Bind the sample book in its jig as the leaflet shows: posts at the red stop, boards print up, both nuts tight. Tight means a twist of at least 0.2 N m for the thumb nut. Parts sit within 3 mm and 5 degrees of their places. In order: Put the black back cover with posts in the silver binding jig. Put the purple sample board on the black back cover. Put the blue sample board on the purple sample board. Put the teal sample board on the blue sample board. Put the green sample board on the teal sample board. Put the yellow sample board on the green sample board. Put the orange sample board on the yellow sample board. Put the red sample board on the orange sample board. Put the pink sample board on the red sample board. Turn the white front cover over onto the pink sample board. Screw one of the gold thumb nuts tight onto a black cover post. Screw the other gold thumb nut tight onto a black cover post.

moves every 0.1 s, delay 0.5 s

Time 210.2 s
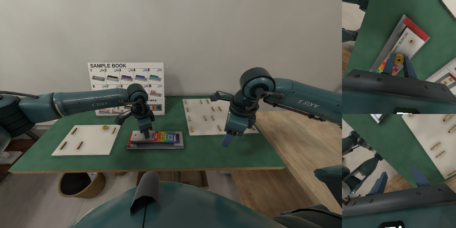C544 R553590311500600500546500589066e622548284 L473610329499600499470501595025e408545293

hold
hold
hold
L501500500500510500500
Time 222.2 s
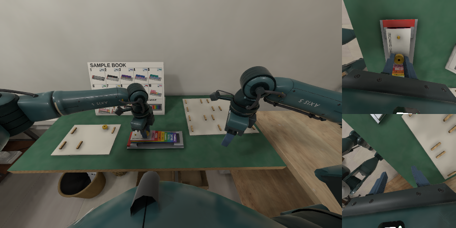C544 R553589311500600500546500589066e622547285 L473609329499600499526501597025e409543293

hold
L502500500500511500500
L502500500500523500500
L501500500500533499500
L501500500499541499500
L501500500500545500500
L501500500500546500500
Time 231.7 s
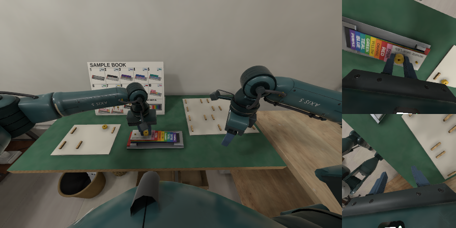C544 R553589311500600500546500589066e622547285 L473609330501600500400501495025e408545293

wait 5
L500498500500508500500
L500498500500516500500
L501499499500523500500
L501500499500528500500
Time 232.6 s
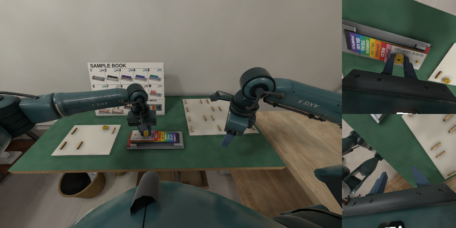C544 R553589311500600500546500589066e622548284 L473610330501600500400501496025e408545293

L501500500500531499500
L501500500500531499500
L501499500500531500500
L501499499500531500500
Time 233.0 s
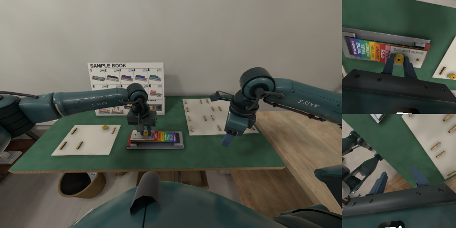C544 R553589311500600500546500589066e622548284 L473610330500600500400500508025e408545293

L501499499500531500500
L501499499500530500500
L500499500500526500500
L500500500500519499500
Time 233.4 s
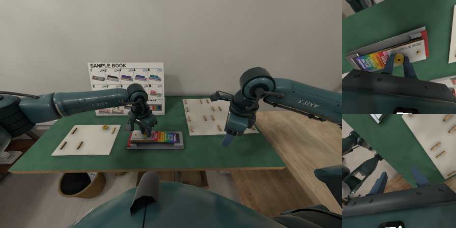C544 R553589311500600500546500589066e622548284 L473610329500600499417501556025e409545293

L500500500500510499500
L500499500500503500500
hold
hold
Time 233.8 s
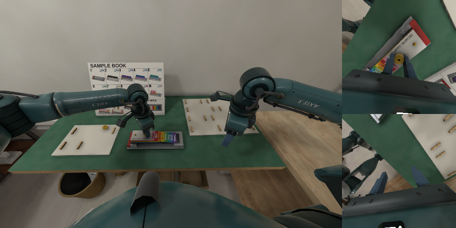C544 R553590311500600500546500589066e622548284 L473610329500600499451500587025e409544293

hold
hold
hold
L500499500500511500500
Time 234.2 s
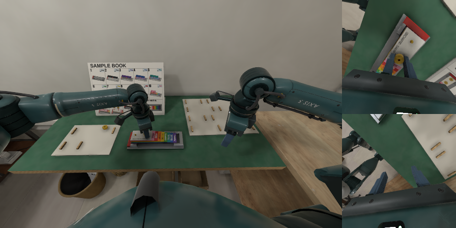C544 R553590311500600500546500589066e622548284 L473610329500600499463501593025e408544293

L500499500500523500500
L500499500500533500500
L500499499500541500500
L500499499500544500500
L500499499499545500500
L500499499499546500500
L500499499500546500500
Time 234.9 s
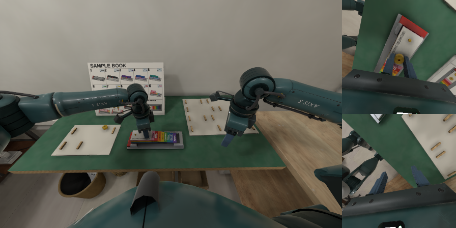C544 R553590311500600500546500589066e622548284 L473610329500600499473501596025e408544293

L500500500500545500500
L499500500500545500506
L500500500500545500506
L500500500500546500500e499495500
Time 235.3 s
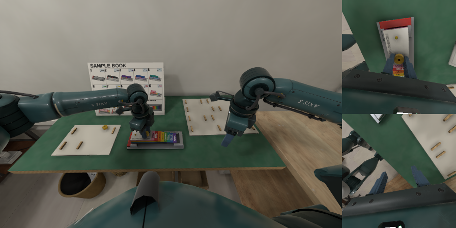C544 R553590311500600500546500589066e622548284 L473610329499600499541501591025e408544293

L500500500500546500500
L500500500500546500500
L500500500500546500500
L500500500500544500500
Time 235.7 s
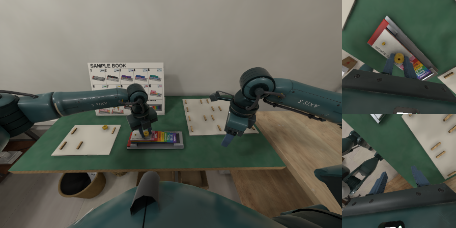C544 R553590311500600500546500589066e622548285 L473610329499600500590501544025e408544293

L500500500500537500500
L500500500500528500500
L500500500500516500500
hold
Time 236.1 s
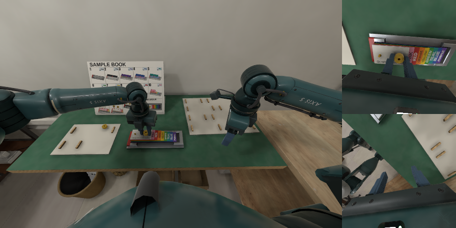C542 R549584315500600500547500588066e617543287 L469605335500600501597501475026e404538299

hold
hold
hold
hold
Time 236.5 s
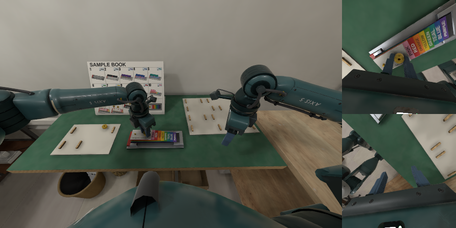C542 R549585315500600500547500588066e617544287 L469605335500600501569501427026e403538299

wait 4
L500501500
hold
hold
L500501500500500500514
L500501500500500500508
hold
hold
L500500500500500500496
hold
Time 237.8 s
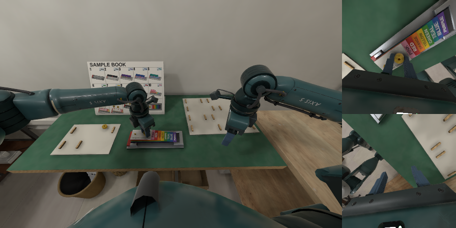C542 R549585315500600500547500588066e617544288 L469605335500600501566501425025e403538299

hold
hold
L500500500500494500500
L500500500500484500500
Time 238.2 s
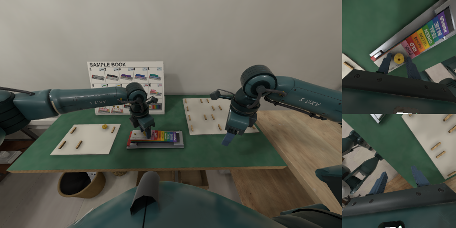C542 R549585315500600500547500588066e617544287 L469605335500600501566501424035e403538299

L501500500500473500503
L501500499500463500500
L501500499500457500496
L500500500500456500500e500498500
L501500500500456500500
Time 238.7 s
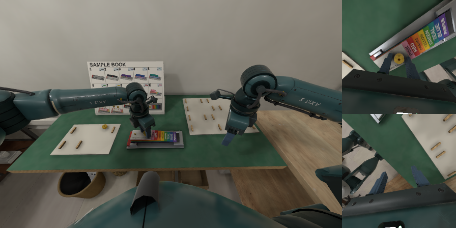C542 R549585315500600500547500588066e617544287 L469605335500600501571501429035e403538299

L501501500500455500500
L501501500500459500500
L501500500500468500500
L501500500500480500503
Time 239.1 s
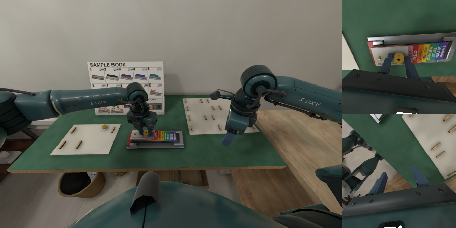C542 R549584315500600500547500588066e617544287 L469605334499600501598501479034e404539299

L501500500500491500500
L500500500500498500496
hold
hold
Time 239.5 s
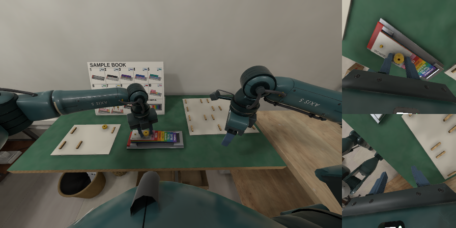C544 R553589311500600500546500589066e622547285 L473609329499600500591501542034e409543293

hold
hold
hold
L499499501
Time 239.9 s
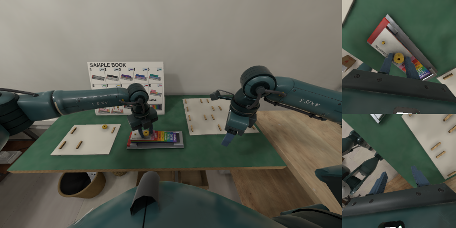C544 R553589311500600500546500589066e622547285 L473609329499600500584501554033e409543293

L499498502500500500493
hold
L500500500500500500493
L500500500500500500493
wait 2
L500500500500500499493
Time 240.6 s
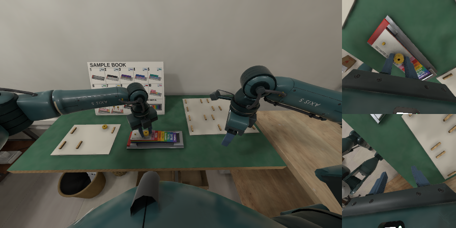C544 R553589311500600500546500589066e622547285 L473609329499600500584501554026e409543293

hold
hold
L500500500500500500500
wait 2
L500500500500504500500
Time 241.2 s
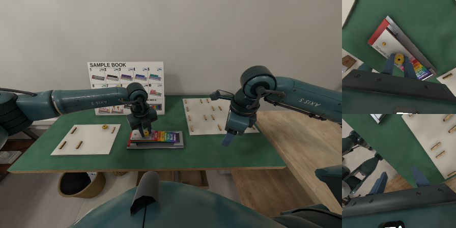C544 R553589311500600500546500589066e622547285 L473609329499600500584501554025e408543293

L500500500500508500500
L500500500500513500500
L500500500500517500500
L500500500500518500500
L500500500500518500500
L499500500500518500500
L499500500500518500500
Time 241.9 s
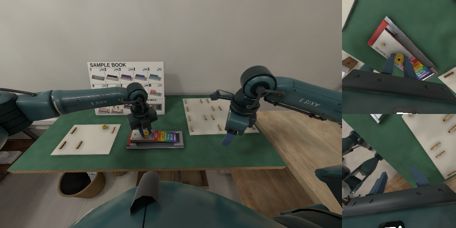C544 R553589311500600500546500589066e622547285 L473609329499600500587501549025e408543293

L499500500500517500500
L499500499500516500500
L499500500500514500500
L499500500500511500500
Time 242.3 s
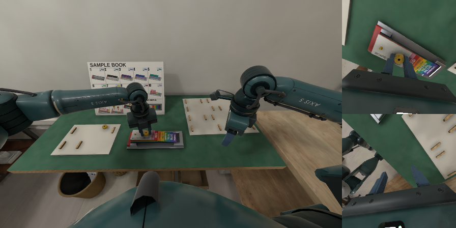C544 R553589311500600500546500589066e622547285 L473609329499600500597501526025e408543293

L500500500500506500500
hold
hold
hold
